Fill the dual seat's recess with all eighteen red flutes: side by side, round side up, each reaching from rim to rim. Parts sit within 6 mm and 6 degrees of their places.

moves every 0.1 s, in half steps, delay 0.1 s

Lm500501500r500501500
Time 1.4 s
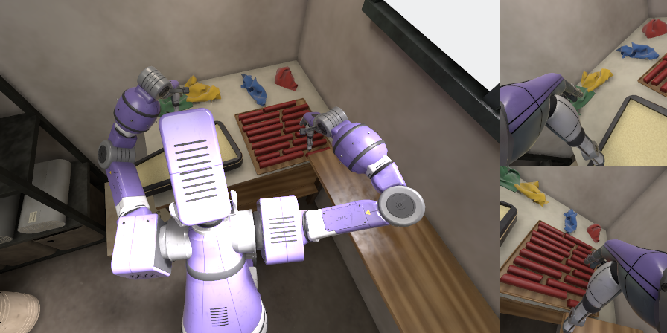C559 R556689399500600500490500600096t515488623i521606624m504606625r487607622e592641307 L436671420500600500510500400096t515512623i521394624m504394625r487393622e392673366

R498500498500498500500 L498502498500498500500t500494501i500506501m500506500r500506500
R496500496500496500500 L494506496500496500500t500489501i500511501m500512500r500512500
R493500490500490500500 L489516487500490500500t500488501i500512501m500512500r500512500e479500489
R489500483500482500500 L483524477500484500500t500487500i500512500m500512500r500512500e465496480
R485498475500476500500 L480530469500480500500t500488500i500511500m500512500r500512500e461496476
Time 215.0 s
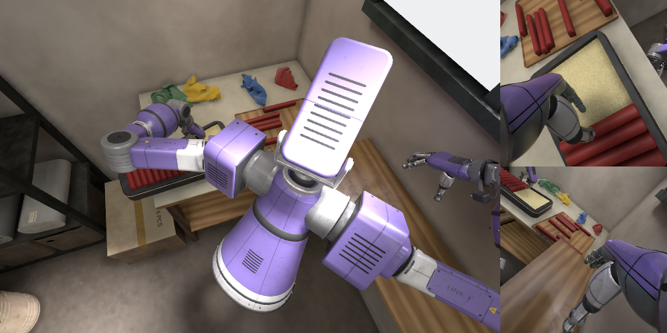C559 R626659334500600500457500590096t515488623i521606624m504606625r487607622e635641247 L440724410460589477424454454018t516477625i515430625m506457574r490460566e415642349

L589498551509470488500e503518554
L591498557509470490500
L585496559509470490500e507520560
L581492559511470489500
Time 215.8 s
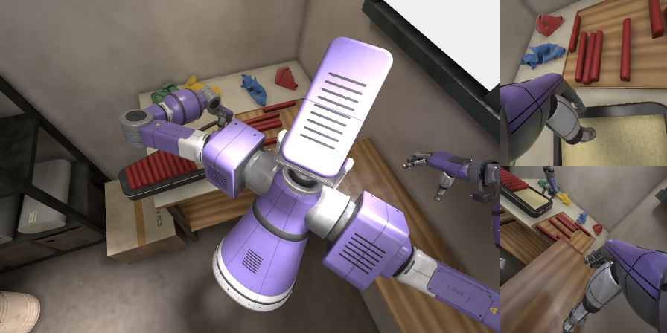C559 R626659334500600500457500590096t515488623i521606624m504606625r487607622e635641247 L475722434484596477446472420018t516477624i515430625m506457574r490460566e419647373

L568498566512470493500
L568498566512468495500
L570498566514468495500
L572498570514470495500
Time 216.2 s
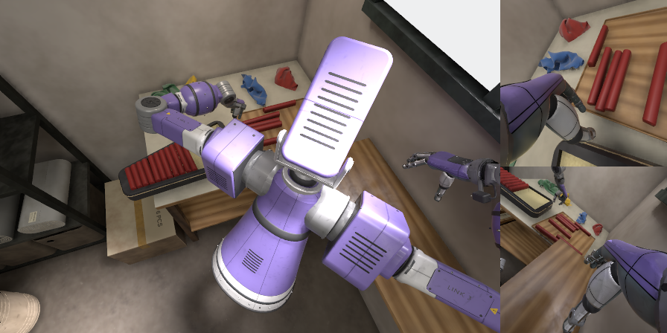C559 R626659334500600500457500590096t515488623i521606624m504606625r487607622e634641247 L492721450494599484467483407018t516477625i515430625m506457574r490460566e428649392

L574498574514470495500
L576498574514470497500
L576496570514470497500
L574498568514470499500e580498569
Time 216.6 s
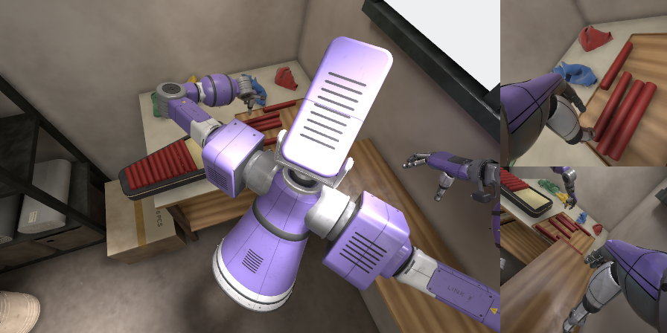C559 R626659334500600500457500590096t515488623i521606624m504606625r487607622e634641247 L508721466499600492487492401018t516477625i515430625m506457574r490460566e441650408

L574500566516470499500
L575498564516470501500
L579502562514470501500
L585500559514470501500
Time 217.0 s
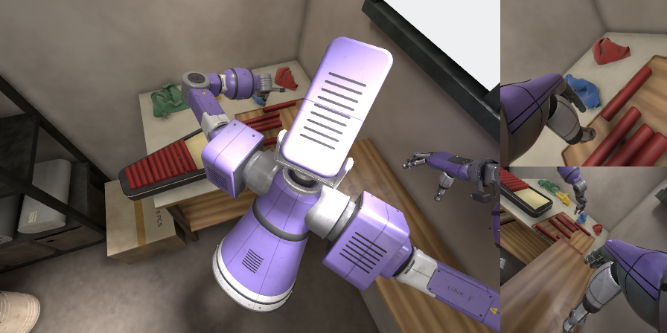C559 R626659334500600500457500590096t515488623i521606624m504606625r487607622e634641247 L524721480500600502508502400018t516477625i515430625m506457574r490460566e461650420

L587500553514472503500e618508539
L584504547514472503500
L572512540514472503500
L551530525510482503500
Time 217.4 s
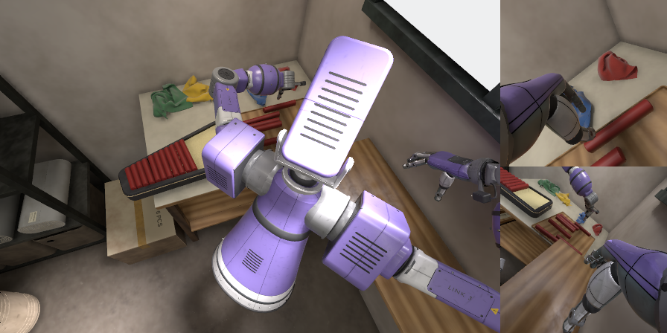C559 R627659334500600500457500590096t515488623i521606624m504606625r487607622e634640247 L540722490497599511528511405018t516477624i515430625m506457574r490460566e485653427

L531538516
L510548507
L502552500500500500500
L496554498e514520499
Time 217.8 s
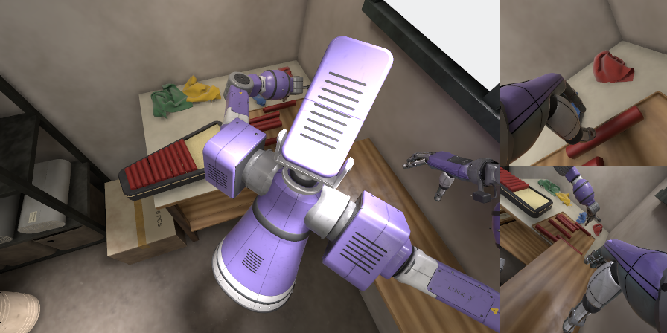C559 R626659334500600500457500590096t515488623i521606624m504606625r487607622e634640247 L544731492496599513531513406018t516477624i515430625m506457574r490460566e493659426

L496552498
L496546500
L496540500
L498530500
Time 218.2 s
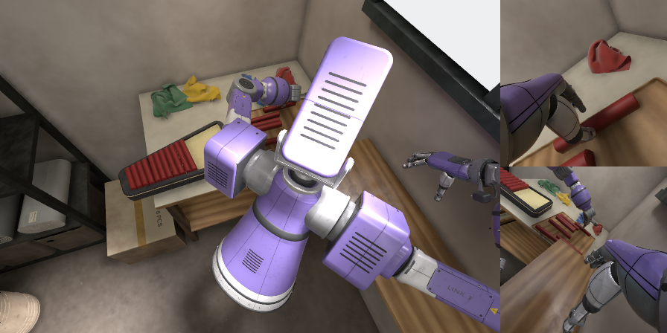C559 R626659334500600500457500590096t515488623i521606624m504606625r487607622e634641247 L544740492496599513531514406018t516477624i515430625m506457574r490460566e495662426

L500522500
L502514502
L502512504
hold
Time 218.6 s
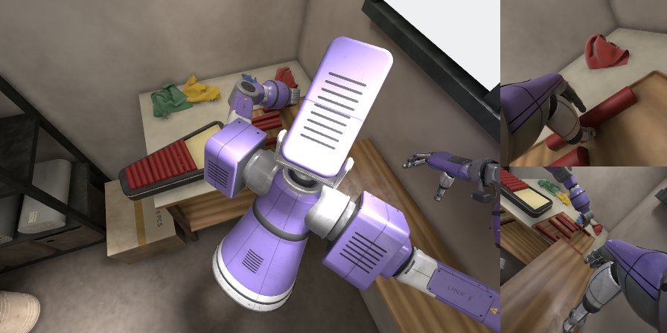C559 R626659334500600500457500590096t515488623i521606624m504606625r487607622e634641247 L544744492496599513531513406018t516477625i515430625m506457574r490460566e496665425

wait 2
Lt500497500i500501500
Lt500495500i500503500
Lt500495500
Lt499495500i499504500
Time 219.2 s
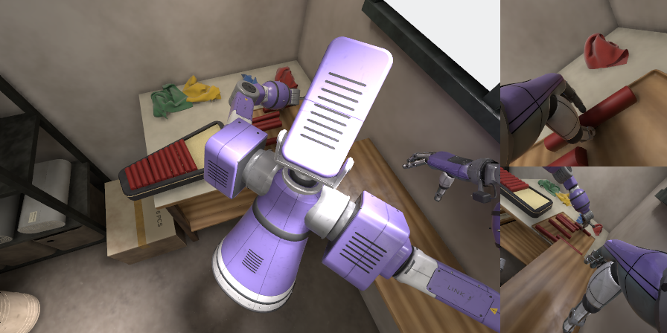C559 R626659334500600500457500590096t515488623i521606624m504606625r487607622e634641247 L544745492496599513531514406016t516474625i515431625m506457574r490460566e497666425

Lt499495500i499504500
Li500504500
Lt500499499i500502499
Lt501495498i501506498m500500499r500500498
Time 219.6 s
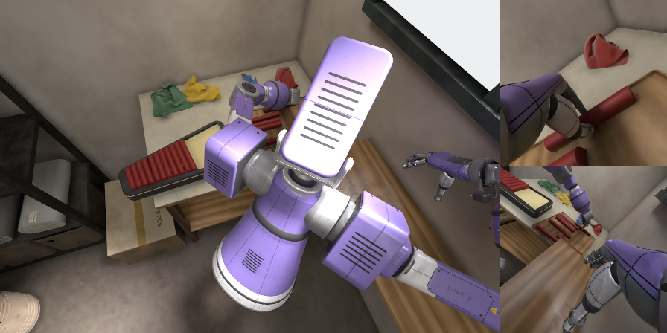C559 R626659334500600500457500590096t515488623i521606624m504606625r487607622e634641247 L544744492496599513531514406010t515470625i515433626m506457574r490460566e497666425

Lt501492497i501508498m500500497r500500497
hold
Lm500500497r500500497
Lm500500497r500500497
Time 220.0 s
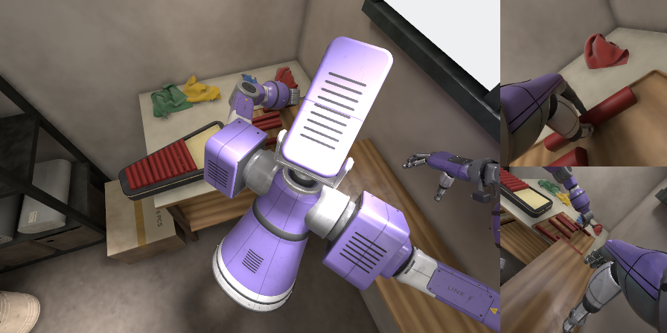C559 R626659334500600500457500590096t515488623i521606624m504606625r487607622e634641247 L544745492496599513531514406009t515469624i515434625m506457571r490459563e497666425

L500496500m500500497
L500490500m500500497r500500497
L500482500
L502478498m500500497r500499497
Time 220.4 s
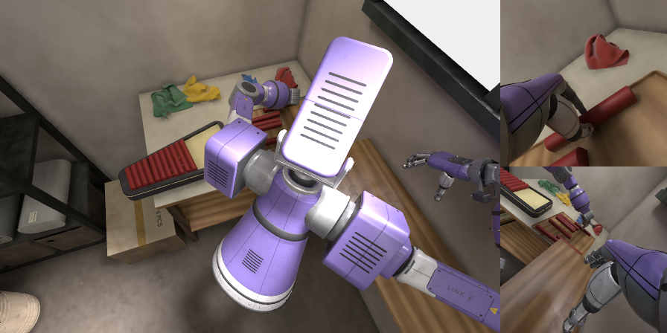C559 R626659334500600500457500590096t515488623i521606624m504606625r487607622e634641247 L544743492496599513531514406009t515469624i515434625m506456567r490459560e496665425

L502480498
L500486500m500500497r500499498
hold
hold
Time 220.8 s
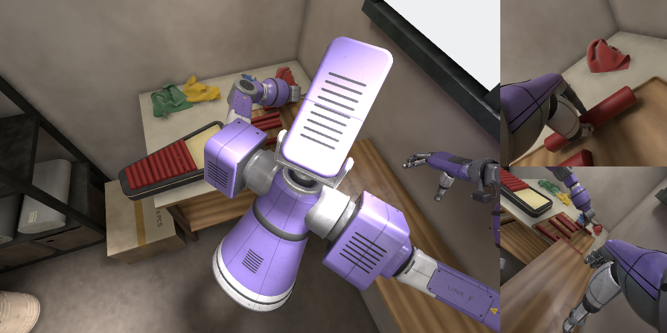C559 R626659334500600500457500590096t515488623i521606624m504606625r487607622e634641247 L544740492496599513531514406009t515469624i515434625m506456565r490458557e495664426

Lm500499499r500499499
hold
L500498500
L500492500
L500482500
L500472500
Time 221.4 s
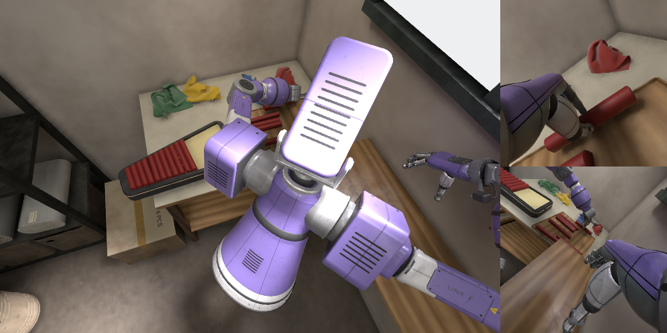C559 R626659334500600500457500590096t515488623i521606624m504606625r487607622e634641247 L544739492496599513531514406009t515469624i515434625m506455563r490457556e495663426

L498464498
L498456500e488472505
L498452500
L494450500
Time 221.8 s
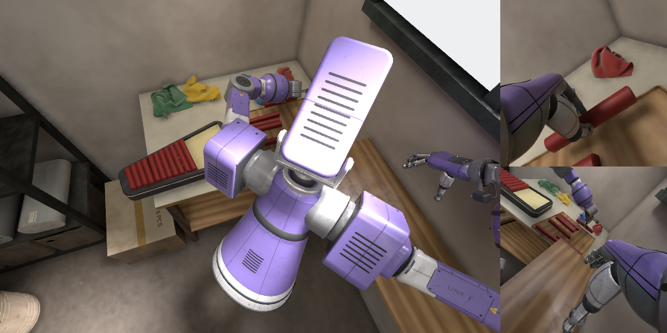C559 R626659334500600500457500590096t515488623i521606624m504606625r487607622e634641247 L544732492496599513531514406009t515469624i515434625m506455563r490457556e492659427

L486452495
L469460488496508500500
L451470481494518500500
L431484472492524498500
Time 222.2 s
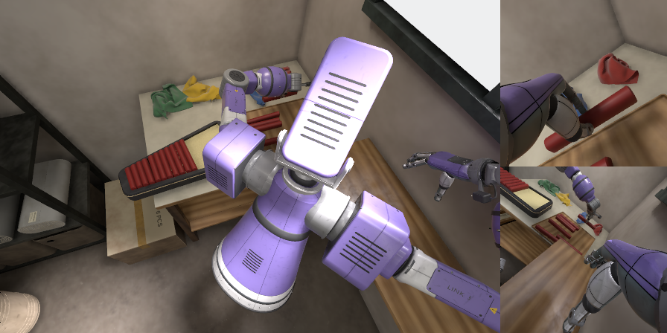C559 R627659334500600500457500590096t515488623i521606624m504606625r487607622e634641247 L541722491497599512529513405009t515469624i515434625m506455563r490457556e486654427

L420492461490530497500e387480474
L415498451488532497500
L417498445488532499500
L415498441488532499500
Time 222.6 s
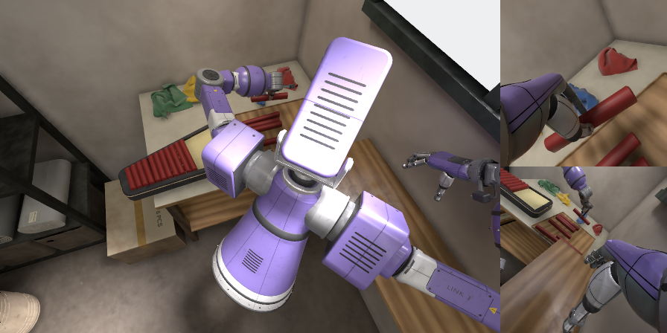C559 R626659334500600500457500590096t515488623i521606624m504606625r487607622e634641247 L525720483500600507509507401009t515469624i515434625m506455563r490457556e463651422

L417498439488532499500
L419498437488532501500
L426498434488532501500
L430500432488532501500
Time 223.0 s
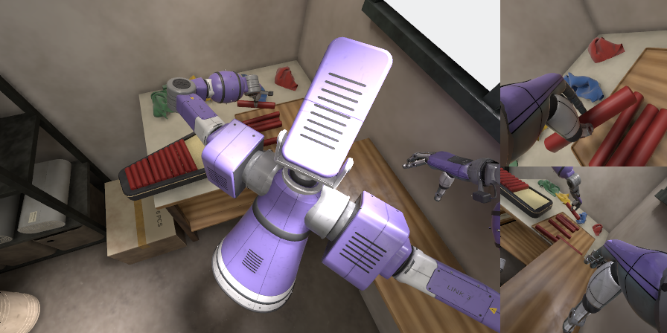C559 R626659334500600500457500590096t515488623i521606624m504606625r487607622e635641247 L508720470500600499486499401009t515469624i515434625m506455563r490457556e442650409

L430502426488534503500
L432500426488534503500
L432500428488532503500e448502421
Re498496498 L430500430488532505500
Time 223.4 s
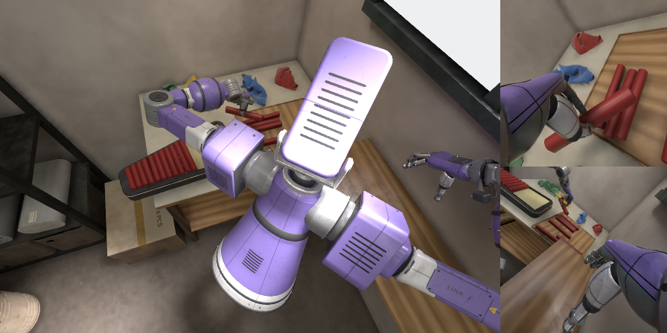C559 R626659334500600500457500590096t515488623i521606624m504606625r487607622e635641247 L492719453496600491461490408009t515469624i515434625m506455563r490457556e425649389

L432500432488532505500e462500424
L431500436488532505500
L429502436488532507500
L430500434490532507500e478494429
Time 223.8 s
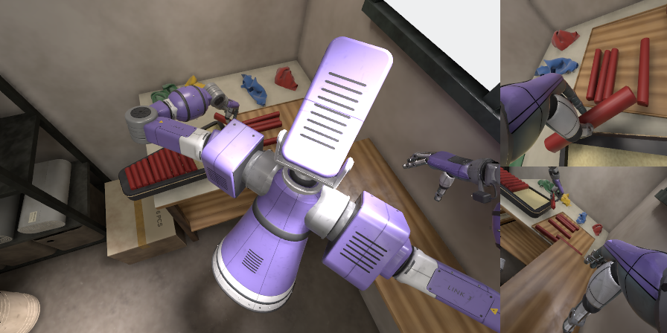C559 R626659334500600500457500590096t515488623i521606624m504606625r487607622e634640247 L478719439490598485442482421009t515469624i515434625m506455563r490457556e418648373

L428498432490532507500
L425500436492532508500
L423502440491532510500e490492435
Re502504502 L421504444491532510500t500494499i501508498
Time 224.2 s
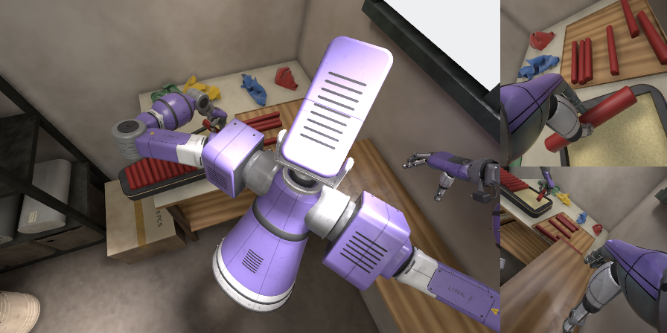C559 R626659334500600500457500590096t515488623i521606624m504606625r487607622e634640247 L464719427482597483428475435009t515469624i515434625m506455563r490457556e416647361

L423508448492530508500
L430514454494526508500
L446518465496520508500
L465522478498512504500
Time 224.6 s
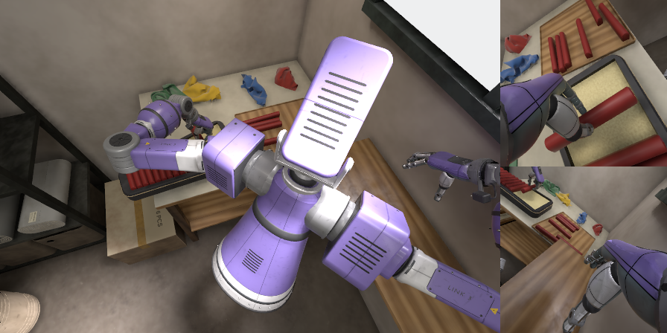C559 R626659334500600500457500590096t515488623i521606624m504606625r487607622e634640247 L448721416473595483418468453009t515469624i515435625m506455563r490457556e415646350

L481524489
L490522495
L496516500
L500508500500500502500
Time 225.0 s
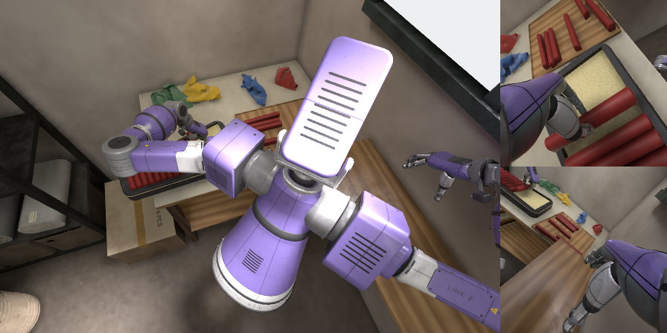C559 R626659334500600500457500590096t515488623i521606624m504606625r487607622e634640247 L443725413471594484416467458009t515469624i515435625m506455563r490457556e415646347

hold
hold
L500500500
hold
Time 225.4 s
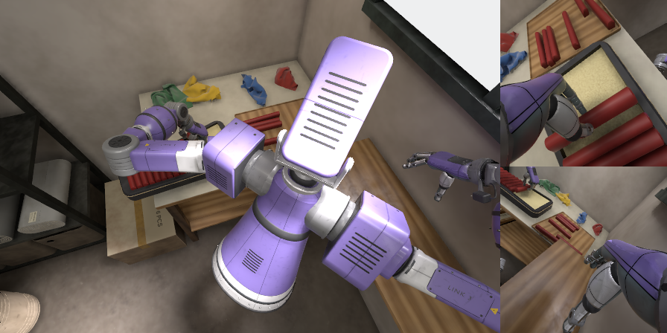C559 R626659334500600500457500590096t515488623i521606624m504606625r487607622e634640247 L443726413470594484416466458009t515469624i515435625m506455563r490457556e415646348

L498504500
L498508498
L498512498e500510496
L498516496502498500500
L498518496
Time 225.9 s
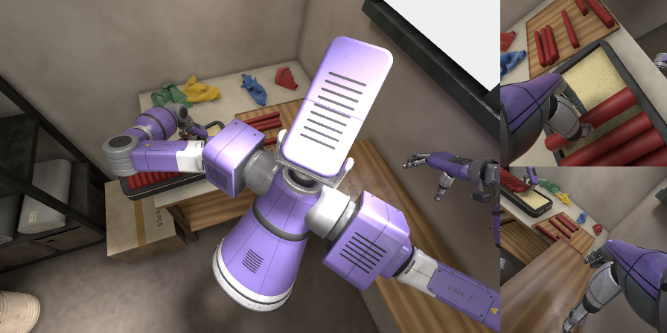C559 R626659334500600500457500590096t515488623i521606624m504606625r487607622e634641247 L443728412470594484416466458009t515469624i515435625m506455563r490457556e415646348

L498516496
L498512500
L498510502
hold
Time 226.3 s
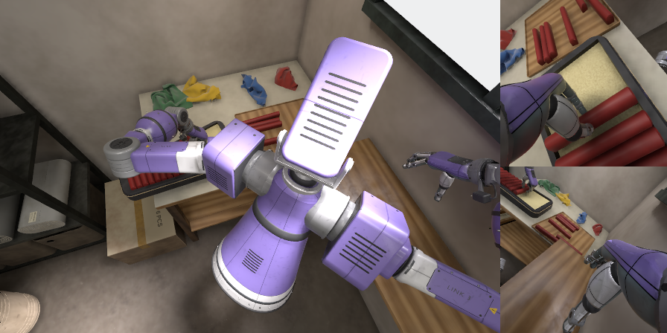C559 R626659334500600500457500590096t515488623i521606624m504606625r487607622e635641247 L442731412470594484416466457009t515469624i515435625m506455563r490457556e415648348

hold
L500500500502498500500t501492498
hold
hold
